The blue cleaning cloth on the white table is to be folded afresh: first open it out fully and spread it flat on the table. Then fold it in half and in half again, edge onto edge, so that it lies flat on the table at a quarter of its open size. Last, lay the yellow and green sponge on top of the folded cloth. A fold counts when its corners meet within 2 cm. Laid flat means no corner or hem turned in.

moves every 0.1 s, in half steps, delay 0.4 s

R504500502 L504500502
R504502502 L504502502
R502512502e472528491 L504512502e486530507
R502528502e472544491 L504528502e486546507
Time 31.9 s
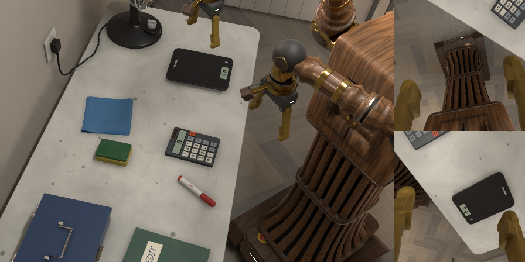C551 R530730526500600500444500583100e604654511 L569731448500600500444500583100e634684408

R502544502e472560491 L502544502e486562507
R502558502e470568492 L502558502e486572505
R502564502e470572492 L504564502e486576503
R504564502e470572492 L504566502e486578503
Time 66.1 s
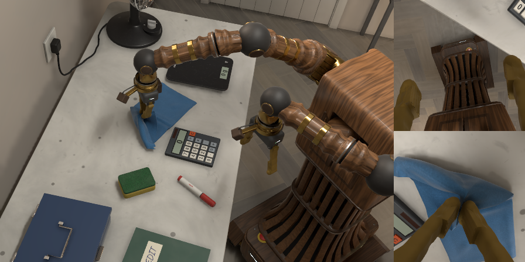C551 R491794504500600500459500591002e567716513 L569767448500600500444500583100e634720408

hold
hold
hold
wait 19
R479488489498506502500
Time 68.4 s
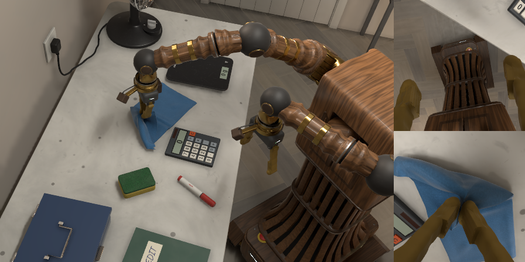C551 R491794504500600500459500591002e567716513 L569767448500600500444500583100e634720408

R453478478498514504500
R430486470495520512500
R420512466489524527500
R424538468488522535500
R439558473488522533500
R455562480489518525500
R471556487491514516500
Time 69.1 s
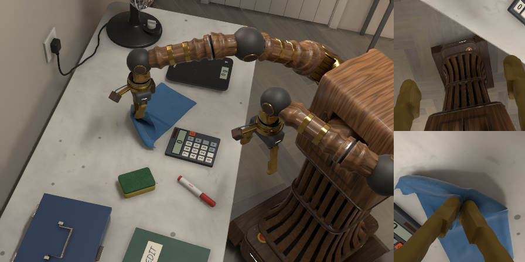C551 R483792500497600499465500594002e561725514 L569767448500600500444500583100e634720408

R486540495
R498524498496504506500
hold
hold
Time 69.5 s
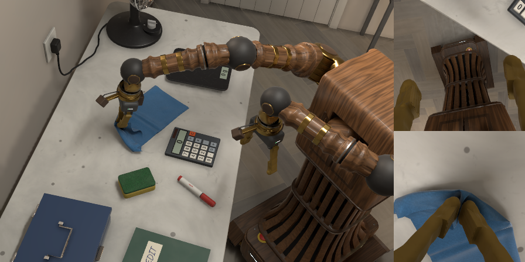C551 R472800495481598495476501597002e558732513 L569767448500600500444500583100e634720408

hold
hold
hold
hold
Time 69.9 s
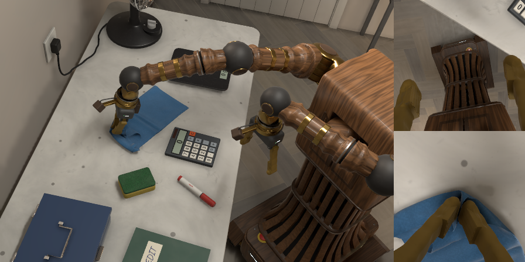C551 R469804495478597493479502598002e558734512 L569767448500600500444500583100e634720408

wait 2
R510498503500500500540
R508498504500502500540
R508498504500502500540
R510498503500500500540
R510498503500500500521
hold
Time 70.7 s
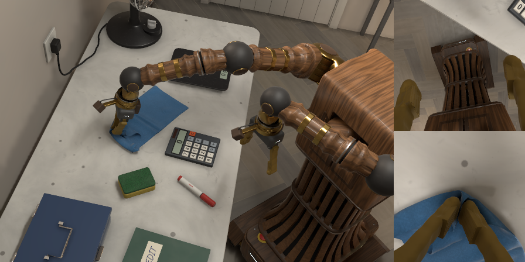C551 R470804494478597493479502598011e558734512 L569767448500600500444500583100e634720408

R510494503
R510470503498500504500
R514444507498500504491
R537428516502500492500
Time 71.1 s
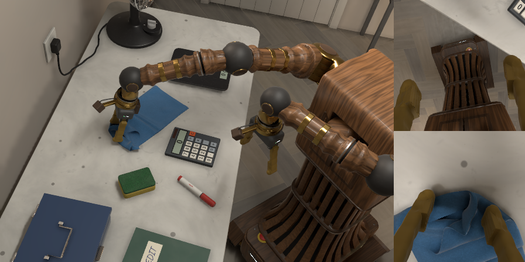C551 R469804494478597494479502598060e558734512 L569767448500600500444500583100e634720408

R566430533507500478483
R597448551510500463500
R620466566512500459492e514472499
R624486574508502468500e530456492
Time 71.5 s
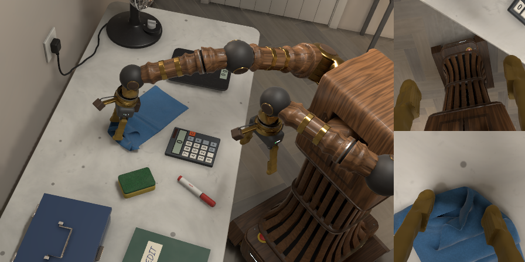C551 R470799495477597493479502598051e559729513 L569767448500600500444500583100e634720408

R624502576505502482495e542442492
R624512580e550434497
R626516584502502496495
R629516586
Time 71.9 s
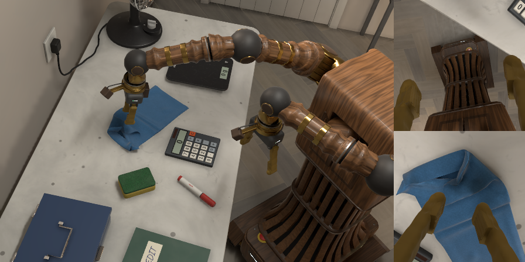C551 R484791502494600498480500598033e565719513 L569767448500600500444500583100e634720408

R629518586502504498495
R629518586
R626518584
R597514565
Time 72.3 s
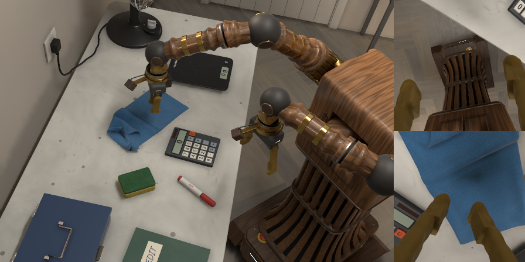C551 R505794516499600499481501598023e577704515 L569767448500600500444500583100e634720408

R560508539
hold
hold
hold
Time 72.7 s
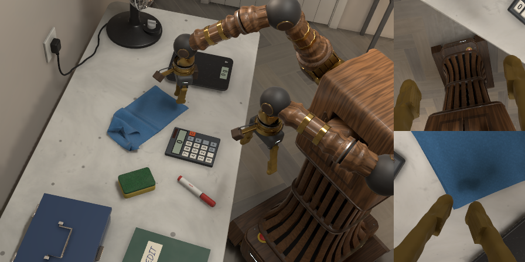C551 R523796528499600500482500598018e587694521 L569767448500600500444500583100e634720408

hold
R465488478500500500503
R425478452500498500504
R394474429500496500500e429570452
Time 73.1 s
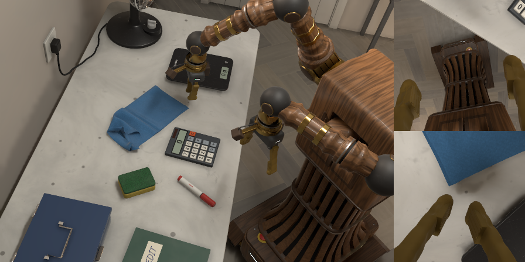C551 R528797531500600500482500598018e588693522 L569767448500600500444500583100e634720408

R384478422500494502500e419582452
R382486420498494506500e416590458
R382492418496494508503e414598466
R380500418495496512500
